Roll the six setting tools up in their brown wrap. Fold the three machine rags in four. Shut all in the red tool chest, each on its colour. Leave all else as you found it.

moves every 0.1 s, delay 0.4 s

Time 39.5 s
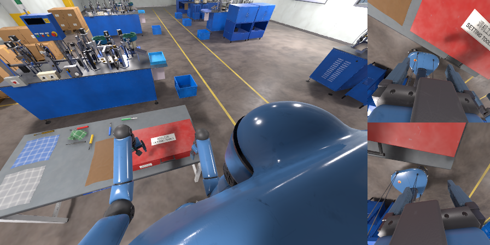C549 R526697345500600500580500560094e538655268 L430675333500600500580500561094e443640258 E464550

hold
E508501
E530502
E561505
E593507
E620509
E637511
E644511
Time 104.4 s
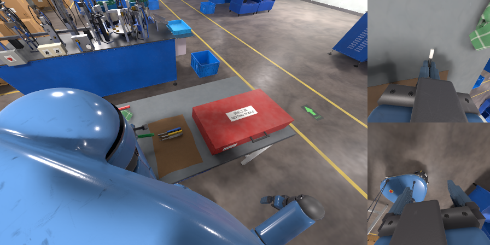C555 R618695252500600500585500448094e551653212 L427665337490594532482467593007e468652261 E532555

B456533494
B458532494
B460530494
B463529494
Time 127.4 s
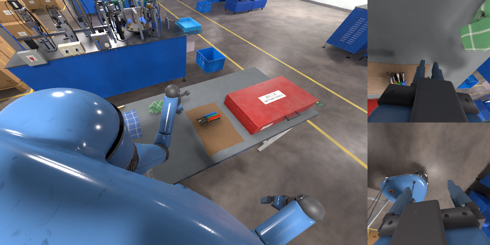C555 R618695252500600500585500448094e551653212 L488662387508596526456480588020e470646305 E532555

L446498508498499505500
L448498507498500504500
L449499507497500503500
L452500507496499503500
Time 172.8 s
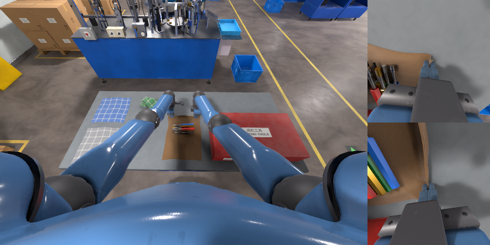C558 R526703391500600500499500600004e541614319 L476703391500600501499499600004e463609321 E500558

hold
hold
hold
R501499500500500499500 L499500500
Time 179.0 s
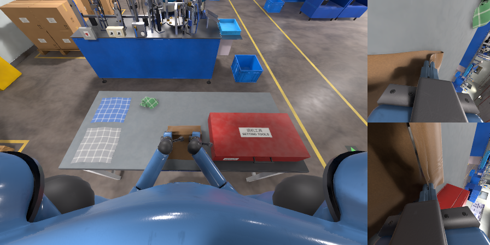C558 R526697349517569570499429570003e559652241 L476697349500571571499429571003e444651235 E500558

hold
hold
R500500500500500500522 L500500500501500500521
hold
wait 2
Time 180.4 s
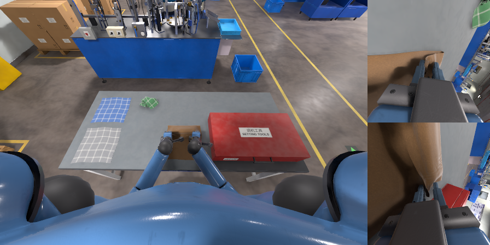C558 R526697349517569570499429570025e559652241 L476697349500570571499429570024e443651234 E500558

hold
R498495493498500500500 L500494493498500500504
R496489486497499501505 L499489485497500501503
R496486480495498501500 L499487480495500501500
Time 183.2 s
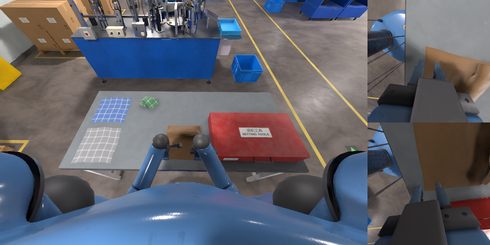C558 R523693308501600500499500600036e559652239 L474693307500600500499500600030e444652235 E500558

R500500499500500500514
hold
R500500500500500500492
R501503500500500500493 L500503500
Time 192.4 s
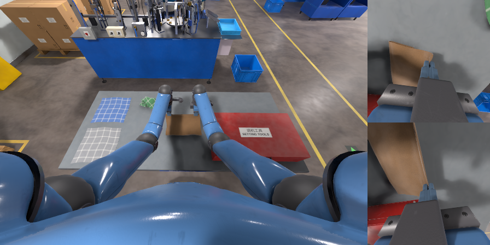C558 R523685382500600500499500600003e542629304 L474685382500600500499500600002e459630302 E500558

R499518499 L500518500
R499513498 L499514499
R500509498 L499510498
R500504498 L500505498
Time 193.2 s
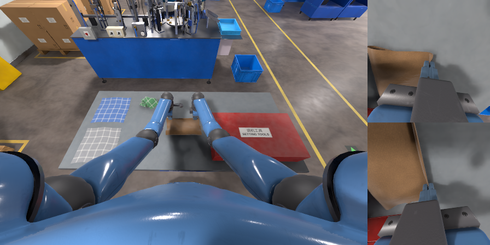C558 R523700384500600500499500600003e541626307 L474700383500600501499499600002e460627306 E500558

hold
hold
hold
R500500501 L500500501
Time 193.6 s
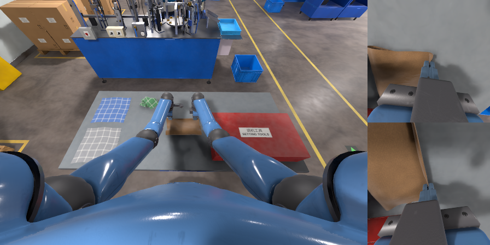C558 R523701384500600500499500600003e541626307 L474700383500600501499499600002e460627306 E500558

R500500503 L500501503
R500500505 L500501504
R500501505 L500501504
R500501505501500499500 L500501505501499500500
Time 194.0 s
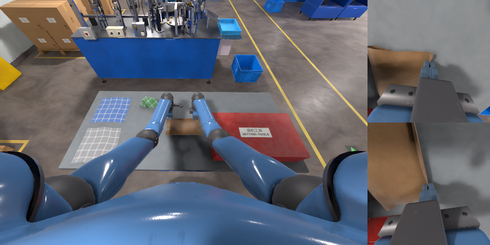C558 R523701384500600500499500600003e541626307 L474700383500600501499499600002e460627306 E500558

R500500506 L500501505
R500500505 L500501504
R500501504 L500500504
R500501504501500500500 L500500503
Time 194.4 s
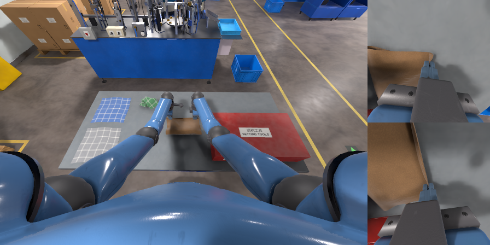C558 R523701386500600500499500600003e541624310 L474701385500600501499499600002e460625308 E500558

L500501502
hold
R500500500
hold
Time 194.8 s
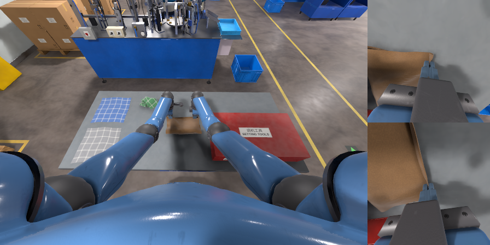C558 R523701388501600501499499600003e540621312 L474701387500600502498498600002e461623310 E500558

R500499500
hold
hold
hold
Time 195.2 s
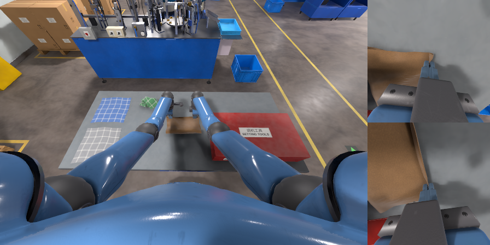C558 R523702388501600502499498600003e540621313 L474702388500600502498498600002e461622311 E500558

hold
hold
hold
hold
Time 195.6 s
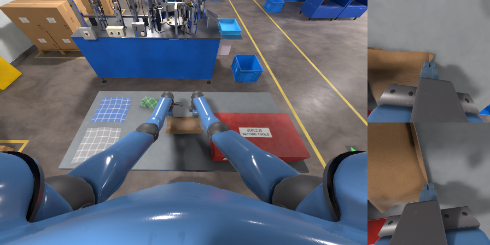C558 R523701388501600502499498600003e540621313 L474702388500600502498498600002e461622311 E500558

R500500500500500500518 L500499500500500500518
hold
hold
L500500499
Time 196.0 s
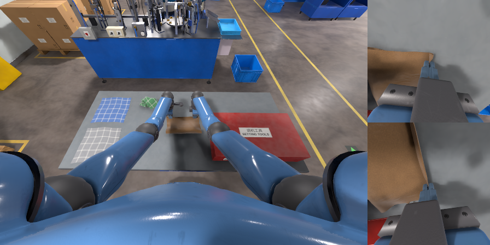C558 R523701388501600502499498600003e540621313 L474702388500600502498498600002e461622311 E500558

hold
hold
hold
hold
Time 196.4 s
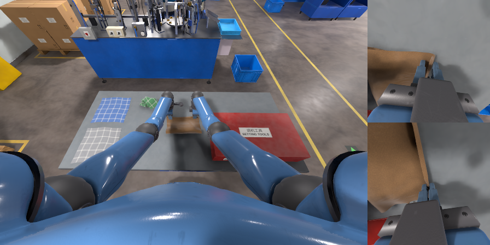C558 R523702388501600502499498600015e540620313 L474702388500600502498498600020e461622311 E500558

hold
R500490501499500501504 L500490502
R500480502499500501512 L500481503500500499505
R499476501 L498477502
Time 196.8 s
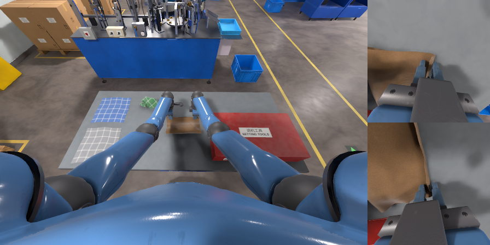C558 R523702388501600502499498600021e540620313 L474702388500600502498498600020e461622311 E500558

R498478498499501500522 L496477499499501500504
R496482495 L492480496499503500500
R494487492499500500516 L486485493499505500506
R492491487 L479488488499506500500
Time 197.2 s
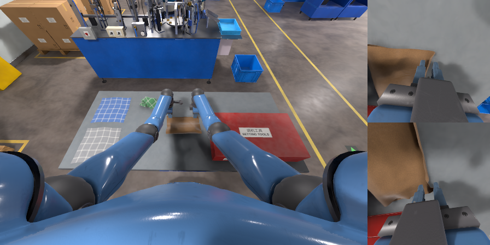C558 R523696389500600501499499600032e540621312 L474696388500600502498498600020e460622310 E500558

R491492484500500500516 L473490485500505500504
R490493482 L470491483500505500500
R489494480500500500517 L469491481500505500500
R490496481 L470493481500505500500
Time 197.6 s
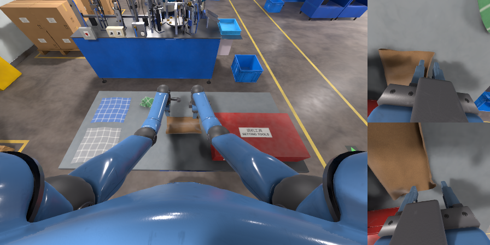C558 R521689386500600500500500600063e540624310 L469688386500600501504499600024e458626308 E500558

R490498483 L473495481499505500500
R490500484 L475496481499506501500
R491501485 L476497482500506501505
R492502485 L478497481500505500500
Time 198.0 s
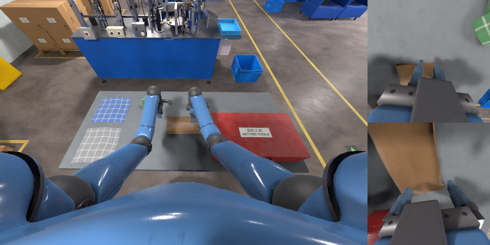C558 R517686378500600500500500600094e539630302 L456684378501600501512499599028e452633300 E500558

R492502484 L479497479499505500500
R491502485 L479497478499505500497
R490504486 L479497478500505500500
R491505487 L481498480501505501500
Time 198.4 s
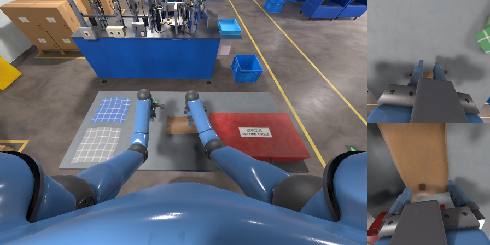C558 R512686371500600500500500600094e538634296 L445682370501600501521499598031e447639292 E500558

R493505489 L484499482502504501500
R495504492 L487499486502503500500
R496503495 L491500490501503500500
R498502497 L496500495
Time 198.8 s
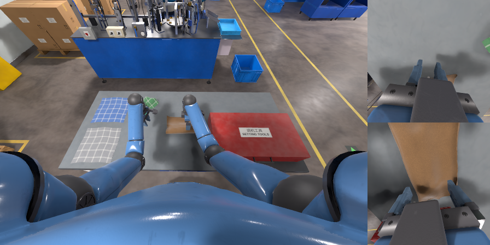C558 R508687365500600500500500600094e538637291 L436681360501600501528499596030e444643284 E500558

L498500498500500501500
R500500500
hold
hold
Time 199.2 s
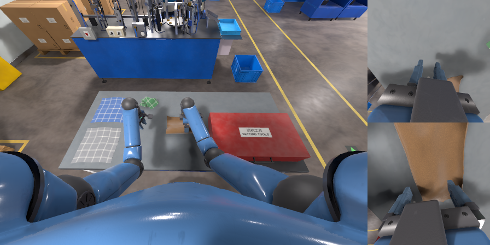C558 R506689362500600500500500600094e537639289 L431681355501600504533496594030e443646278 E500558

R500501500
R500504501
R500506501
R499507501
R500508500
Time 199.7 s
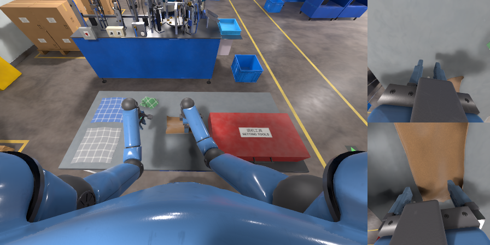C558 R506689361500600500500500600094e537639288 L430681355500600504533497594030e443646277 E500558

R500507500500499500500
R500506500
R500503500
R500501500
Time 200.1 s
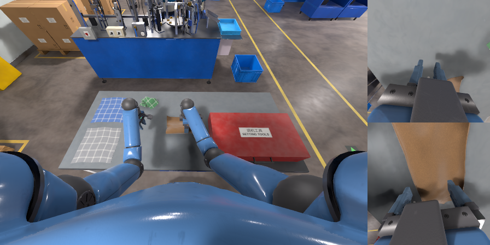C558 R506692362500600500500500600094e537639289 L430681355500600504533497594030e443646277 E500558

hold
R500500500
hold
hold
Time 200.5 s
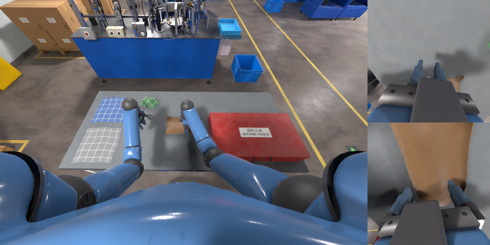C558 R506694362500600500499500600094e537639289 L430681355500600504533497594030e443646277 E500558

R500501500
R500504500
R500505500
R500504500
R500504500
R500504500
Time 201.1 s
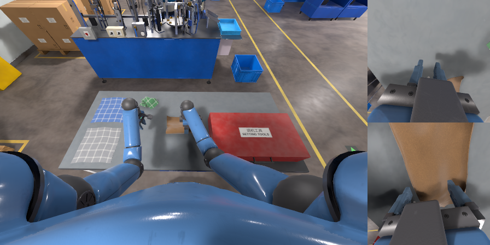C558 R506695362500600500499500600094e537639289 L430681355500600504533497594030e443646277 E500558

R500504500
R500505500
R500505500
R500504500
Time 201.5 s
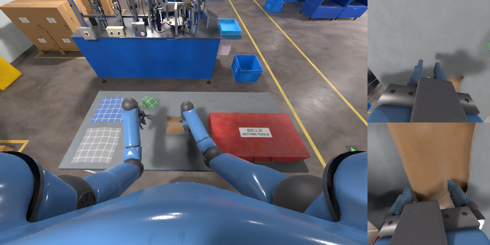C558 R506697362500600500499500600094e537639289 L430681355500600504533497594030e443646277 E500558

R500504501501501500500
R500504500
R500505499
R500505499
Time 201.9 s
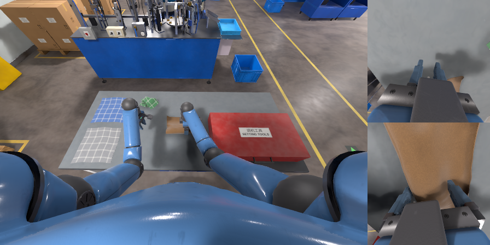C558 R506700362500600500499500600094e537639289 L430681355500600504533497594030e443646277 E500558

hold
R500500500
hold
hold
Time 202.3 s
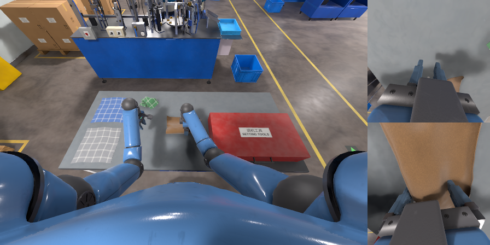C558 R506702362500600501500499600094e537639289 L430681355500600504533497594030e443646277 E500558

R500500500500500500497
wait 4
R500499500500500500497
hold
R500500500500500500497
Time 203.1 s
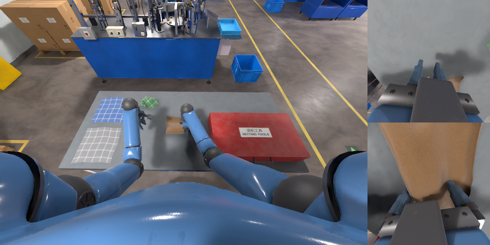C558 R506702362500600501500499600093e537639289 L430681355500600504533497594030e443646277 E500558

R500500499
R500499499500500500497
hold
R500500500500500500497
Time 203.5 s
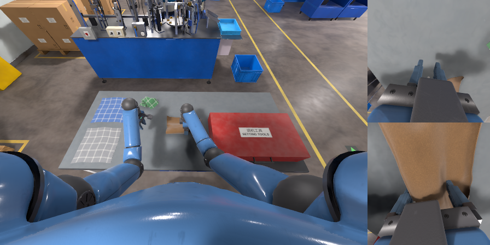C558 R506702362500600501500499600088e537639289 L430681355500600504533497594030e443646277 E500558

hold
R500500500500500500497
hold
R500500500500500500497
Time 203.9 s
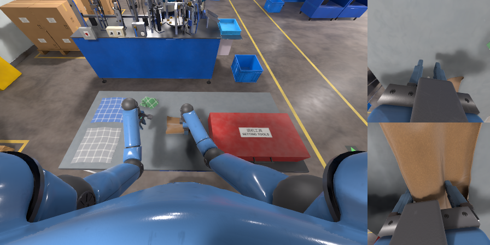C558 R506702362500600501500499600082e537639289 L430681355500600504533497594030e443646277 E500558

hold
R500500500500500500497
hold
hold
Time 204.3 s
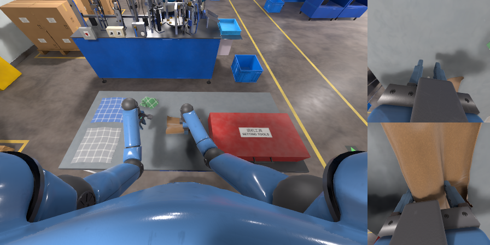C558 R506702362500600501500499600076e537639289 L430681355500600504533497594030e443646277 E500558

hold
hold
R500501500500500500494
hold
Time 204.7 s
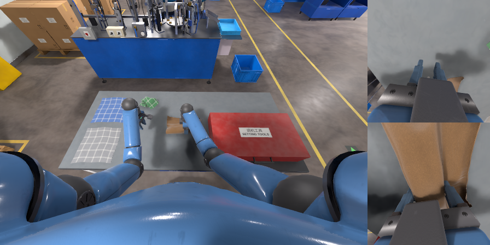C558 R506702362500600501500499600073e537639289 L430681355500600504533497594030e443646277 E500558

R501501500500500500494
hold
hold
R500501500
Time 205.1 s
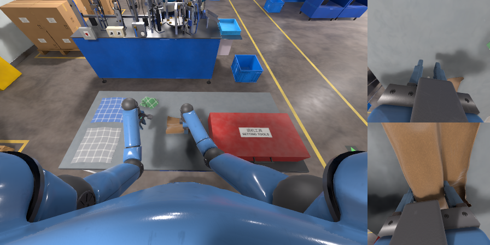C558 R506702362500600501500499600070e537639289 L430681355500600504533497594030e443646277 E500558

hold
R500500499501500500494
R500498499503500500500
R500495498505500500500
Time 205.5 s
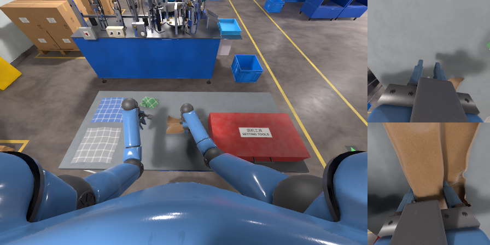C558 R506702362500600501500499600068e537639289 L430681355500600504533497594030e443646277 E500558

R501492496507500500500
R501490495508500500500
R501490495508500500504
R501490495508500500504
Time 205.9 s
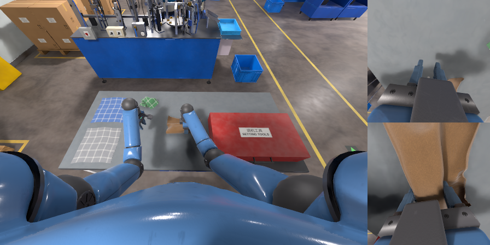C558 R506702362500600502500498600067e538640287 L430681355500600504533497594030e443646277 E500558

R500489494507500499504
R499489493506500499504
R500489493505500500504
R501488492505500500504
